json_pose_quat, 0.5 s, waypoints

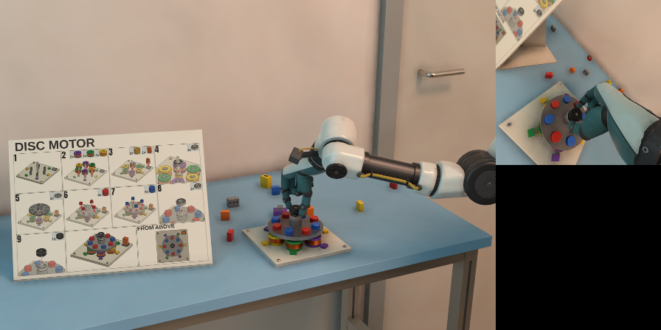R 615 -288 90, 2 -1 -100, 63 -77 2, 18, tips 16 25 125, 14 71 126, 7 45 69, -10 42 61, -21 41 56. Base. Camera 699 1291 781, 1 -94 -35, -100 -1 -1
{"arm": {"position": [0.615, -0.288, 0.090], "rotation": [0.007, 0.942, 0.335, 0.008], "gripper": 0.018, "thumb": [0.016, 0.025, 0.125], "index": [0.014, 0.071, 0.126], "middle": [0.007, 0.045, 0.069], "ring": [-0.010, 0.042, 0.061], "little": [-0.021, 0.041, 0.056]}, "base": [0.000, 0.000, 0.000]}

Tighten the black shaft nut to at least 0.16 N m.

{"arm": {"position": [0.614, -0.288, 0.091], "rotation": [0.007, 0.942, 0.335, 0.007], "gripper": 0.003, "thumb": [-0.001, 0.036, 0.124], "index": [0.030, 0.060, 0.125], "middle": [0.007, 0.045, 0.068], "little": [-0.022, 0.041, 0.055]}, "base": [-0.001, 0.000, 0.000]}
